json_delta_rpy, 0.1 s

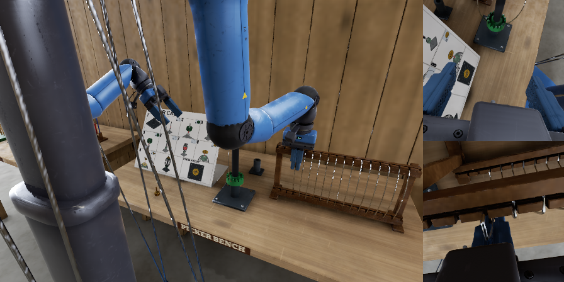R 397 -357 922, 0 0 -100, -6 -100 0, 5. L 353 83 1057, 6 -67 -74, -100 -9 0, 94. Base. Camera -331 -381 1309, 84 38 -40, 40 -92 -3

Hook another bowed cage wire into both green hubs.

{"right": {"position": {"x": -6.5, "y": 0.7, "z": 2.3}, "grip": 0.00}}
